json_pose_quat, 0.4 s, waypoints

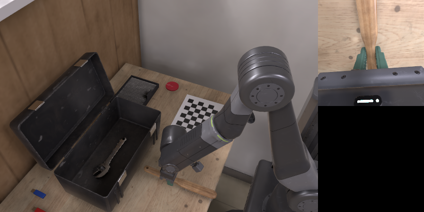R 115 -393 934, 0 -1 -100, 100 4 0, 19. Camera 620 -196 1866, -62 -30 -72, -43 90 -1
{"arm": {"position": [0.115, -0.393, 0.934], "rotation": [0.001, 0.692, 0.721, -0.003], "gripper": 0.019}}

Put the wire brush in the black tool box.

{"arm": {"position": [0.116, -0.410, 1.094], "rotation": [0.001, 0.536, 0.844, 0.002], "gripper": 0.000}}
